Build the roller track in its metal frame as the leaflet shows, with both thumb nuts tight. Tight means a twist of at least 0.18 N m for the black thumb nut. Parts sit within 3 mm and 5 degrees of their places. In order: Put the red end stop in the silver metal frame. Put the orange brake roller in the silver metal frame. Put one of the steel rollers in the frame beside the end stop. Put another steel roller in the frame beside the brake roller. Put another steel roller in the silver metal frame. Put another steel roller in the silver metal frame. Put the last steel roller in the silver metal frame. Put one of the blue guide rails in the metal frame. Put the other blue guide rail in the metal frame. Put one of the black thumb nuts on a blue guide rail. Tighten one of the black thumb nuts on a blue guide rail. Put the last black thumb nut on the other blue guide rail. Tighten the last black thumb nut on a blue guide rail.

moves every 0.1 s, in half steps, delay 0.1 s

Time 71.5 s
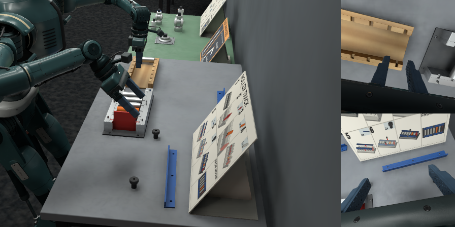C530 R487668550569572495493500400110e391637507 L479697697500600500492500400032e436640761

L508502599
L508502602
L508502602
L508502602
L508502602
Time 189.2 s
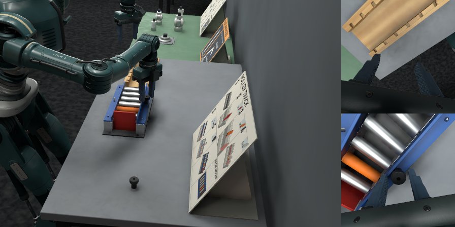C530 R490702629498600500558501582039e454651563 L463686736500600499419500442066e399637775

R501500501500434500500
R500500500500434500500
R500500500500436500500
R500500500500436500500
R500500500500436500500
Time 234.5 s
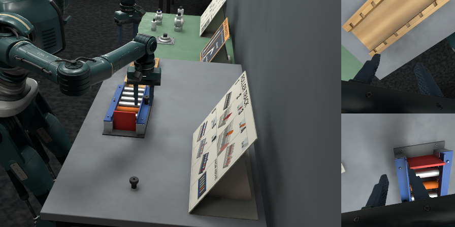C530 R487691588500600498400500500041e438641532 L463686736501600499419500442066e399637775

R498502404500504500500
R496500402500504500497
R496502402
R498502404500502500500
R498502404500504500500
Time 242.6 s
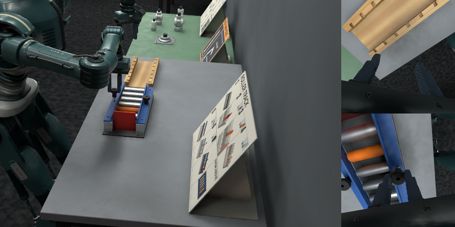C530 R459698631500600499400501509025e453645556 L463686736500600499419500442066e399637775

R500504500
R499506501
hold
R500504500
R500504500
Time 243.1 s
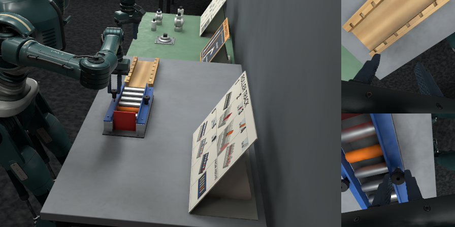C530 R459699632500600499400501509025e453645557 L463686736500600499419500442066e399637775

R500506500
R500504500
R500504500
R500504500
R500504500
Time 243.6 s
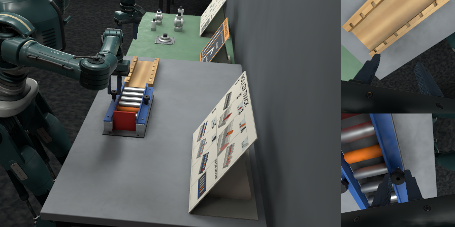C530 R459700632500600499400501509025e453646557 L463686736500600499419500442066e399637775

R500504500
R500504500
R500504500
R500504500
R500506500
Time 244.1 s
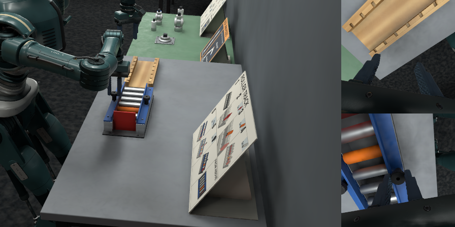C530 R459701632500600499400501509025e453647557 L463686736500600499419500442066e399637775

R500506500
R500506500
R500500500
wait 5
R500500500501500501505
hold
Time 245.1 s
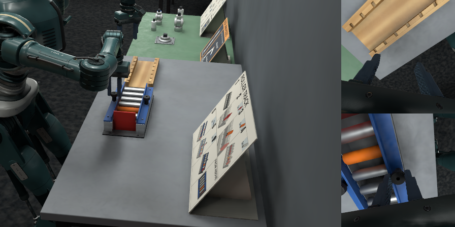C530 R459702631500600499400500509025e453647556 L463686736500600499419500442066e399637775

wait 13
R500500500500500500500
hold
hold
R500500500500506500500
R500500500500518500500
R500500500500528500500
R500500500500532500500
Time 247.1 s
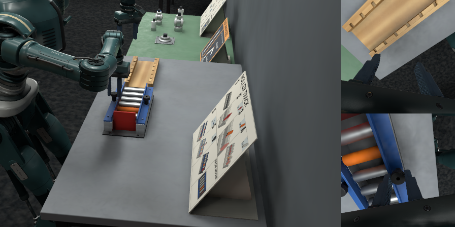C530 R459702631500600499401500517025e453647556 L463686736500600499419500442066e399637775

R500500500500534500500
R500500500499532501500
R500500500499532501500
R500500500500532500500
R500500500500532500500
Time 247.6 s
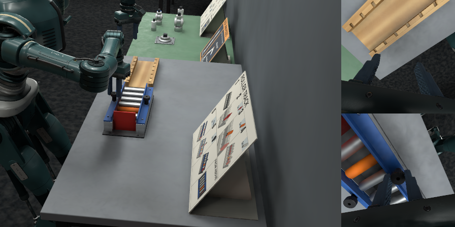C530 R459702632499600499411500545025e453648556 L463686736500600499419500442066e399637775

R500500500500532500500
R500500500500532500500
R500500500500532500500
R500500500500532500500
R500500500499532499500
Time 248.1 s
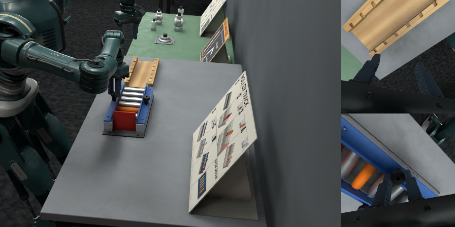C530 R459702632499600499427500569025e453649556 L463686736500600499419500442066e399637775

R500500500499532499500
R500500500500532500500
R500500500500532500500
R500500500500532500500
R500500500500524500500
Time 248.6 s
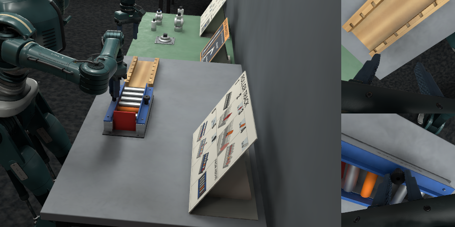C530 R459702632499600499450501587025e452650557 L463686736500600499419500442066e399637775

R500500500500512500500
hold
hold
R500500500500504500500
R500500500500530500500
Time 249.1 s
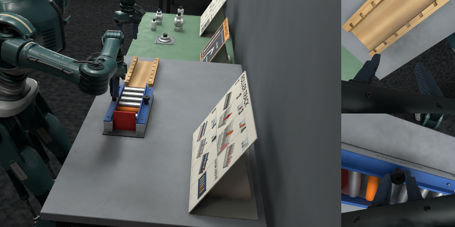C530 R459702632499600499458501591025e452650557 L463686736500600499419500442066e399637775

R500500500500556500500
R500500500500570500500
R500500500500572500500
R500500500500572500500
R500500500500572500500
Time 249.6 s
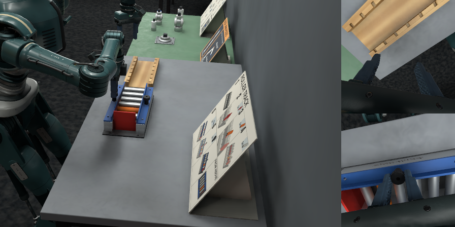C530 R459702632498600500515501599025e452652557 L463686736500600499419500442066e399637775

R500500500500572500500
R500500500499574501500
R500500500499572501500
R500500500500574500500
R500500500500572500500
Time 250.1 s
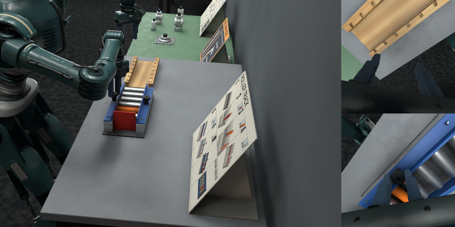C530 R460702631498600501577501564025e451655557 L463686736500600499419500442066e399637775

R500500500500568500500
R500500500500544500500
hold
hold
hold
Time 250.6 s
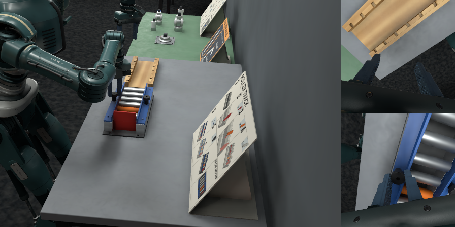C530 R460702631498600501591501543025e451656557 L463686736500600499419500442066e399637775

R500500500500500500514
hold
hold
hold
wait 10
R500500500500486500500
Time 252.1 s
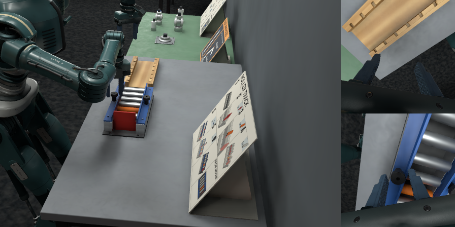C530 R460702631498600501591501543039e451656557 L463686736500600499419500442066e399637775

R500500500500462500500
R500500500500442500500
R500500500500436500500
R500500500500436500500
R500500500500436500500
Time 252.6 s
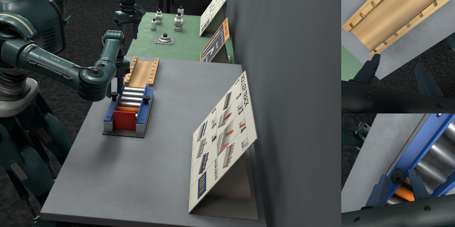C530 R460702631498600500566501575039e452654557 L463686736500600499419500442066e399637775

R500500500500434500500
R499500499500436500500
R499500499500436500500
R500500500501436501500
R500500500501436501500
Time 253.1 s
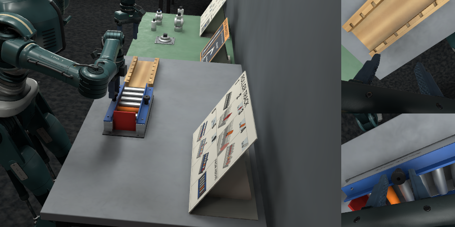C530 R459702631498600499514501599039e452652557 L463686736500600499419500442066e399637775

R500500500500436500500
R500500500500434500500
R501500501500434500500
R501500501500436500500
R500500500500436500500
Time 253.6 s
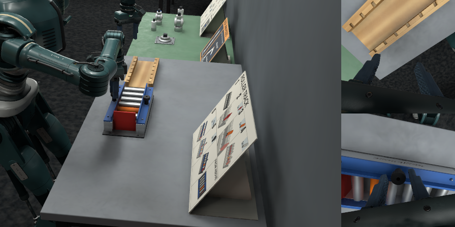C530 R459702632498600498457501590039e452650557 L463686736500600499419500442066e399637775

R500500500500436500500
R501500499500436500500
R500500500500436500500
R500500500500436500500
R499500499501436501500
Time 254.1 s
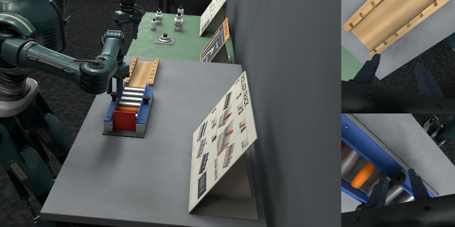C530 R459702631499600498415501552039e453649557 L463686736500600499419500442066e399637775

R500500500501436501500
R500500500500436500500
R500500500500436500500
R500500500500434500500
R500500500500436500500
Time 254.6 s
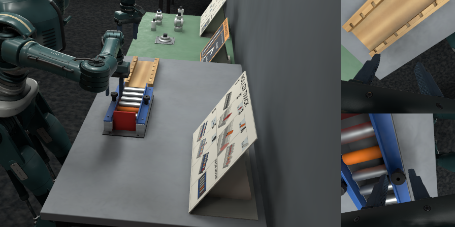C530 R459702631500600498400500497039e453647557 L463686736500600499419500442066e399637775

R499500501500436500500
R499500501500450500500
R500500500500474500500
hold
hold
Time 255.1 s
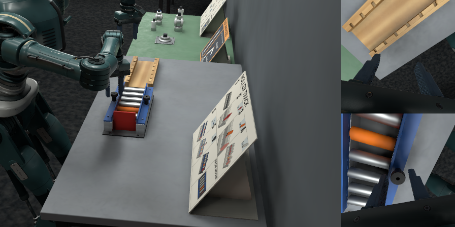C530 R458702631501600498410500457039e453646557 L463686736500600499419500442066e399637775

hold
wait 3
R500500500501500501496
hold
R500500500500500500500
R500500500500500500496
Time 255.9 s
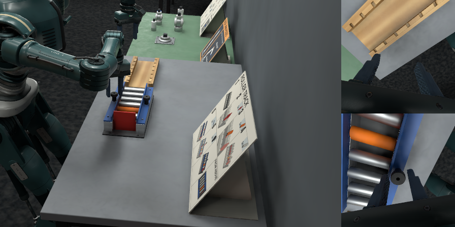C530 R458702631501600499409500458035e453647556 L463686736500600499419500442066e399637775

hold
R500500500500500500496
hold
R500500500500500500496
hold
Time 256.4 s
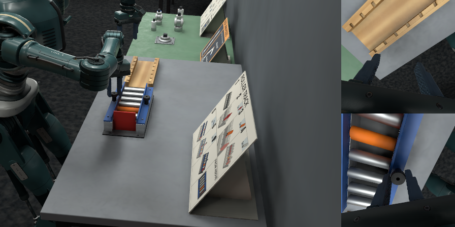C530 R459702631501600499409500458026e453647556 L463686736500600499419500442066e399637775

R500500500500500500496
hold
R500500500500500500496
hold
hold
hold
R500500500500500500505
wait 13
R500500500500518500500
R500500500500550500500
R500500500500574500500
R500500500500582500500
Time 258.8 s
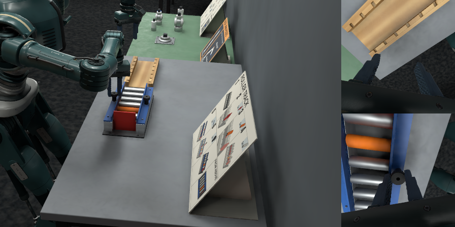C530 R458702631500600498401500486025e453647556 L463686736500600499419500442066e399637775

R500500500499584499500
R500500500499582499500
R500500500500582500500
R500500500500584500500
R500500500500584500500
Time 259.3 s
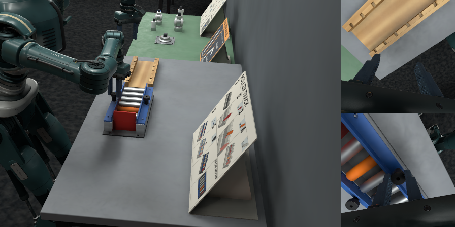C530 R459702632499600498418500557025e452650557 L463686736500600499419500442066e399637775

R500500500500584500500
R500500500500582500500
R500500500500582500500
R500500500500582500500
R500500500499584499500
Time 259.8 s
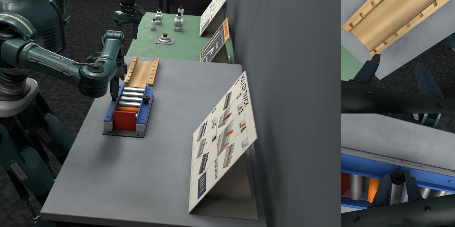C530 R459702632498600499478500598025e452652557 L463686736500600499419500442066e399637775

R500500500497584500500
R500500500500584500500
R500500500500584500500
R500500500500584500500
R500500500500582500500
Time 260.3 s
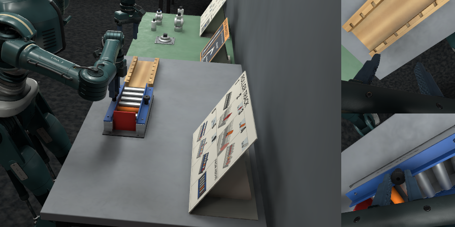C530 R459702631498600500551501586025e451655557 L463686736500600499419500442066e399637775

R500500500500584500500
R500500500500584500500
R500500500500566500500
R500500500499532501500
hold
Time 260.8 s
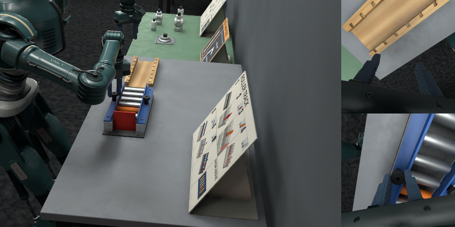C530 R460702631499600501590501543025e451658557 L463686736500600499419500442066e399637775

hold
R500500500500500500515
R500500500500500500514
hold
hold
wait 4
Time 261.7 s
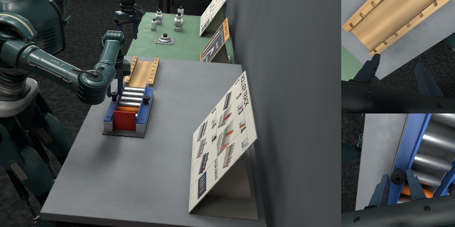C530 R460702631499600501591501542039e451658557 L463686736500600499419500442066e399637775

hold
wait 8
R500500500500486500500
R500500500500462500500
R500500500500442500500
R500500500500436500500
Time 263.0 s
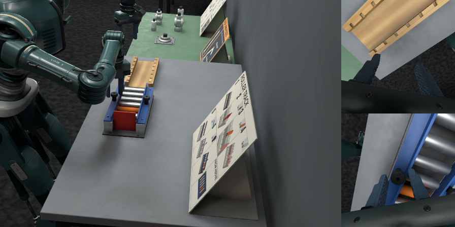C530 R459702631498600501582501558039e451657557 L463686736500600499419500442066e399637775

R501500499500436500500
R501500499500436500500
R500500500500436500500
R500500500500436500500
R500500500500436500500
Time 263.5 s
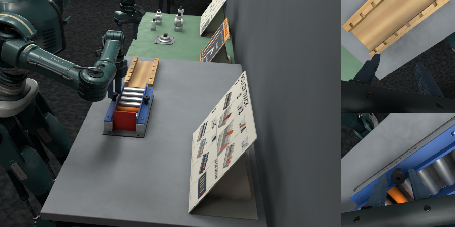C530 R459702632498600500537501593039e452655557 L463686736500600499419500442066e399637775

R500500500501436501500
R500500500501436501500
R500500500500434500500
R500500500500436500500
R499500501500436500500
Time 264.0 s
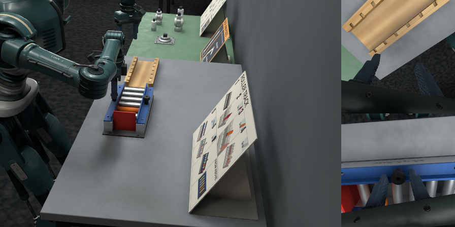C530 R459702632498600499474501596039e452653557 L463686736500600499419500442066e399637775

R500500500500436500500
R500500500500434500500
R500500500500436500500
R499500499500436500500
R499500499501436501500
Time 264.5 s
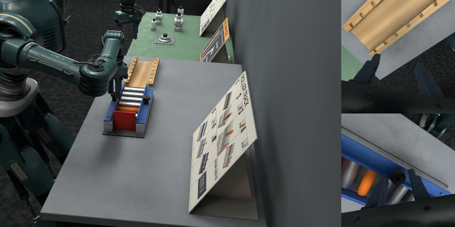C530 R459702632499600498429501570039e452651557 L463686736500600499419500442066e399637775

R501500499501436501500
R503500500500436500500
R501500501500436500500
R500498500500436500500
R500500500500436500500
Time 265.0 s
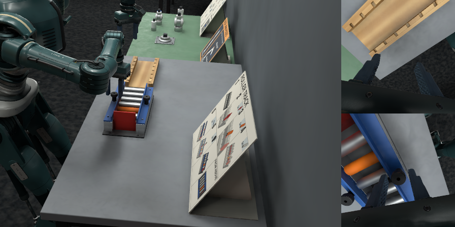C530 R459702631500600498402500520039e453649557 L463686736500600499419500442066e399637775

R500500500500436500500
R500500500501436501500
R500500500501436501500
R500500500500448500500
hold
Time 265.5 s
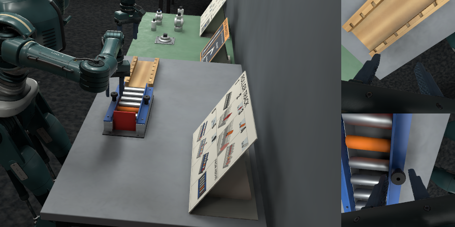C530 R459702631500600498407500463039e453647557 L463686736500600499419500442066e399637775

R499500501500494500500
hold
R500500500
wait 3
R500500500500500500496
hold
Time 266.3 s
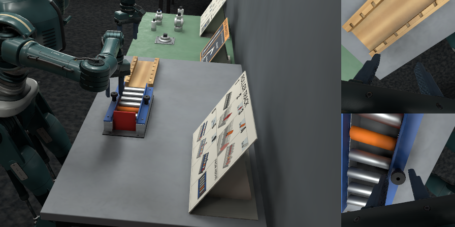C530 R459702631501600498409500458035e453647557 L463686736500600499419500442066e399637775

R500500500500500500496
hold
R500500500500500500496
hold
R500500500500500500496
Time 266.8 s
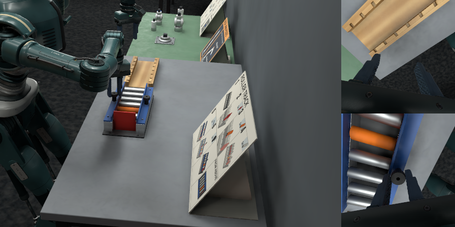C530 R459702631501600498409500458027e453647557 L463686736500600499419500442066e399637775

hold
R500500500500500500496
hold
R500500500500500500496
hold
hold
R500500500500500500505
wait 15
R500500500500518500500
R500500500500550500500
R500500500500574500500
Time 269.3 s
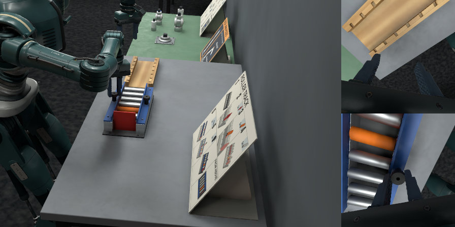C530 R458702631501600498406500466025e453648557 L463686736500600499419500442066e399637775

R500500500500582500500
R500500500500582500500
R500500500499584499500
R500500500499584499500
R500500500500582500500
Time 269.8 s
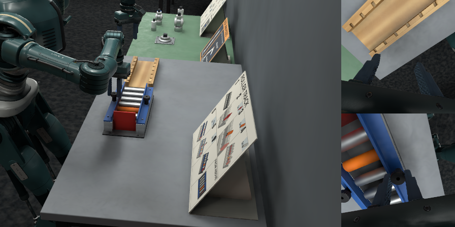C530 R459702631500600498407500538025e452650557 L463686736500600499419500442066e399637775

R500500500500584500500
R500500500500582500500
R500500500500582500500
R500500500499584499500
R500500500499584499500
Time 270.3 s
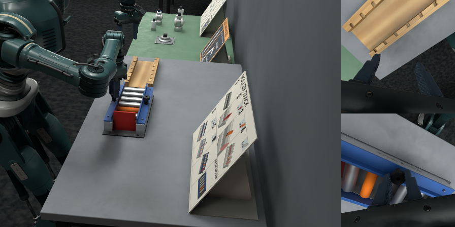C530 R459702632498600499457500590025e452653557 L463686736500600499419500442066e399637775

R500500500500582500500
R500500500500582500500
R500500500500584500500
R500500500500584500500
R500500500500584500500
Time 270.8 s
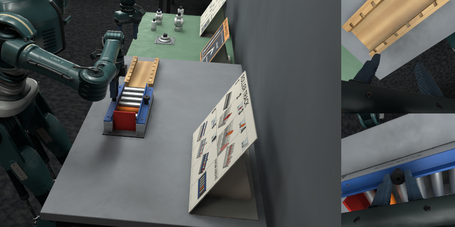C530 R459702632498600500530501595025e451656557 L463686736500600499419500442066e399637775

R500500500500584500500
R500500500500582500500
R500500500499582501500
R500500500499566501500
R500500500500534500500
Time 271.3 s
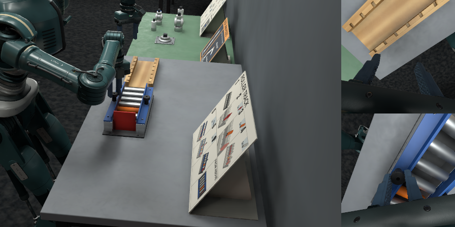C530 R460702631498600501587501550025e450659557 L463686736500600499419500442066e399637775

hold
hold
R500500500500500500514
hold
hold
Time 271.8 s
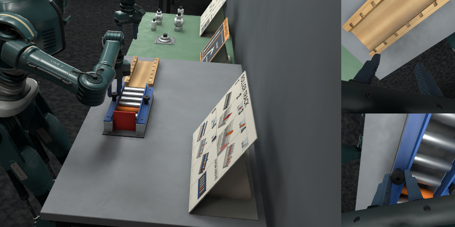C530 R460702631498600501591501542035e450659557 L463686736500600499419500442066e399637775

hold
hold
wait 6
R500500500500486500500
R500500500500462500500
R500500500500442500500
